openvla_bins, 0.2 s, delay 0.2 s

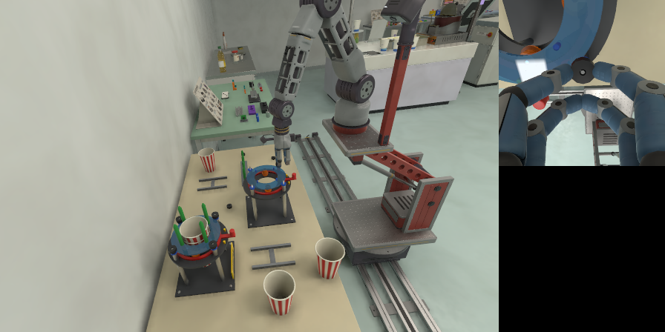R 147 -16 1097, 10 82 56, -5 -56 83, 17, tips 17 -15 146, 18 18 146, -18 5 143, -18 -5 143. Base. Camera 830, -11 -82 -56

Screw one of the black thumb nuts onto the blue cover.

128 128 128 129 134 132 5 128 128 128 128 127 128 128 128 128 128 128 128 128 128 128
